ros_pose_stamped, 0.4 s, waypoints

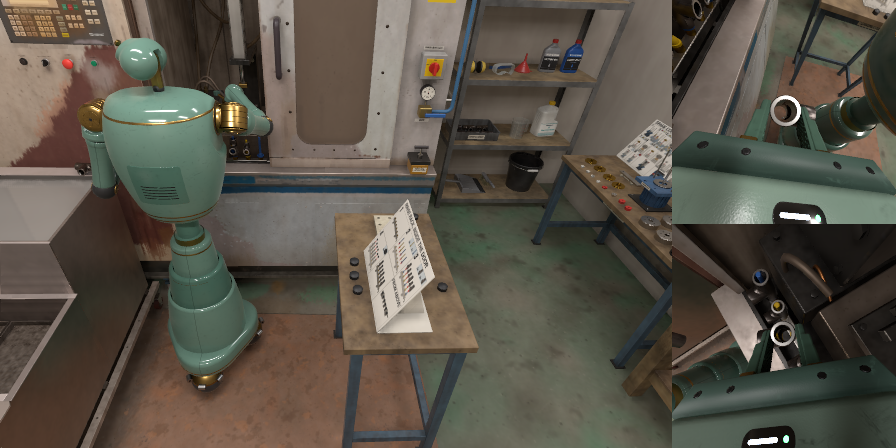R 572 -42 1114, 17 52 -84, 95 -32 0, 31. L 298 136 1054, 1 -78 -62, -100 -2 1, 37. Base. Camera -1397 -564 1991, 79 -4 -61, -2 -100 3
right_pose: {position: {x: 0.5722, y: -0.0424, z: 1.1143}, orientation: {x: -0.780, y: -0.558, z: -0.229, w: 0.167}}
right_gripper: {position: 0.0311}
left_pose: {position: {x: 0.2978, y: 0.1358, z: 1.0540}, orientation: {x: 0.644, y: -0.631, z: 0.306, w: 0.307}}
left_gripper: {position: 0.0371}
base: {forward: 0.0000, left: 0.0000, turn_left: 0.000}

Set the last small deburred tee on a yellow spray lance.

right_pose: {position: {x: 0.5810, y: -0.0427, z: 1.1146}, orientation: {x: -0.780, y: -0.557, z: -0.232, w: 0.165}}
right_gripper: {position: 0.0000}
left_pose: {position: {x: 0.2971, y: 0.1359, z: 1.0553}, orientation: {x: 0.643, y: -0.630, z: 0.307, w: 0.309}}
left_gripper: {position: 0.0004}
base: {forward: 0.0001, left: 0.0000, turn_left: 0.000}
